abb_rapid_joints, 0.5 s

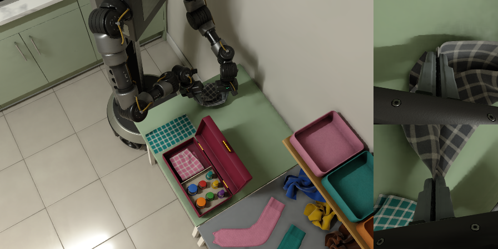R joints 28 27 -84 105 7 -78 -33, 427 -114 98, 53 -1 -85, 80 35 49, 3. L joints 26 -9 -27 55 -27 -72 1, 527 -8 53, 10 -13 -99, -80 -60 0, 3. Torso joints 944. Base. Camera 714 -936 1753, -16 37 -91, 89 46 3
T_ROB_R: MoveAbsJ [27.7,27.1,-84.0,104.6,6.8,-77.7,-32.8], vmax, fine, tool0;
T_ROB_R: g_MoveTo 2.6;
T_ROB_L: MoveAbsJ [26.2,-9.3,-26.9,55.4,-26.6,-72.0,1.4], vmax, fine, tool0;
T_ROB_L: g_MoveTo 2.7;
Set_torso [944.4];
Set_base [0.0,0.0,0.0];

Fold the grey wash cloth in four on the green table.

T_ROB_R: MoveAbsJ [28.3,28.9,-83.5,109.2,5.8,-79.1,-33.7], vmax, fine, tool0;
T_ROB_R: g_MoveTo 1.8;
T_ROB_L: MoveAbsJ [20.9,-6.1,-27.4,71.5,-27.9,-75.7,3.7], vmax, fine, tool0;
T_ROB_L: g_MoveTo 0.0;
